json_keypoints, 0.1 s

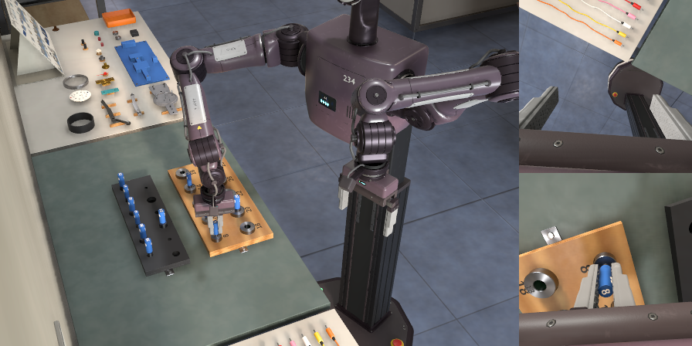R 440 -175 43, 0 0 -100, 82 -57 0, 14. L 428 323 400, 0 0 -100, 0 -100 0, 110. Base. Camera 1320 921 1350, -55 -56 -62, -71 70 -1
{"right": {"points": [440.4, -174.8, 163.4, 426.3, -165.3, 43.4, 454.1, -184.6, 43.4]}, "left": {"points": [428.1, 322.7, 520.3, 427.9, 257.7, 400.3, 427.9, 387.7, 400.3]}, "base": [0.0, 0.0, 0.000]}

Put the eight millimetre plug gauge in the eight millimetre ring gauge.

{"right": {"points": [440.5, -174.8, 162.9, 417.4, -159.0, 42.9, 463.2, -190.9, 42.9]}, "left": {"points": [428.4, 322.7, 520.1, 428.3, 257.8, 400.1, 428.3, 387.8, 400.1]}, "base": [0.1, 0.0, 0.000]}
